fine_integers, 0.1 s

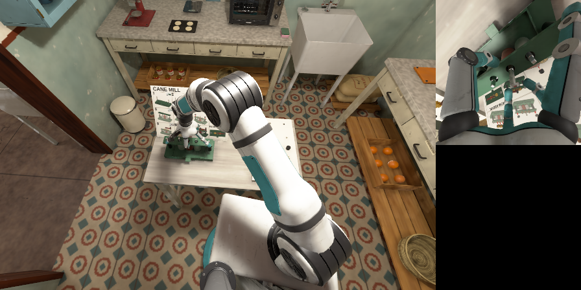R 474 450 106, 2 3 -100, 99 12 3, 62, tips 0 -38 141, 108 -35 134, 23 32 140, -23 32 140, -108 -35 134. Base. Camera 8 204 926, 49 10 -87, 20 -98 0
47384,45037,10577,-20752,-23538,-619,6153,0,-3811,14082,10768,-3522,13359,2268,3166,14002,-2289,3187,13990,-10794,-3542,13364,0,0,0

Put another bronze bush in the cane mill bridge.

47585,44153,14754,-20857,-23449,-597,6024,0,-3720,13962,11178,-3631,13022,2258,3157,14029,-2234,3122,13961,-11153,-3623,13044,-5,9,0
